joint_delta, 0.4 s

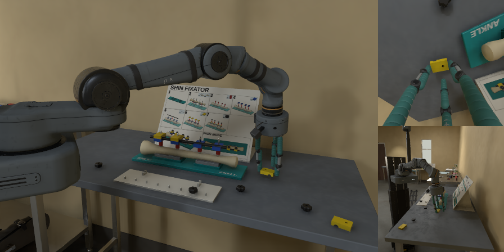R joints 7 -9 70 45 -13 67 -79, 768 22 890, 15 8 -99, -86 50 -9, 52. Torso joints 800. Base. Camera 109 -679 1273, 43 87 -26, 90 -44 2

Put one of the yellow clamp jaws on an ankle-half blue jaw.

R460493344641441526801493 B500500500
